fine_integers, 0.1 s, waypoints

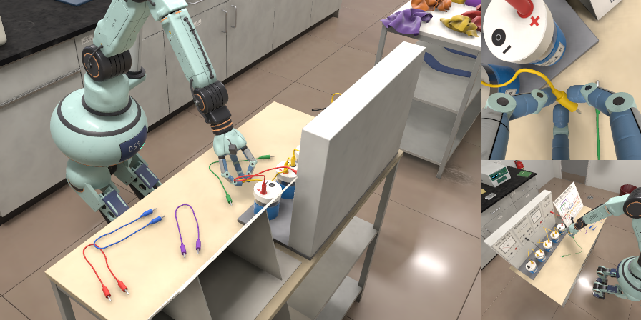R 533 -125 78, 48 -11 -87, -87 -22 -45, 12, tips 0 -14 144, 15 7 145, -10 6 144. Base. Camera 1028 -1092 984, -37 70 -61, 88 48 2
53326,-12535,7818,-21953,17965,-6672,1203,0,-1363,14436,1468,745,14466,-1039,593,14377,0,0,0

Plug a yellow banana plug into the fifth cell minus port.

53484,-12224,8977,-21274,17862,-7815,0,100,-871,14216,268,-155,13666,-533,759,14229,-23,-14,-1
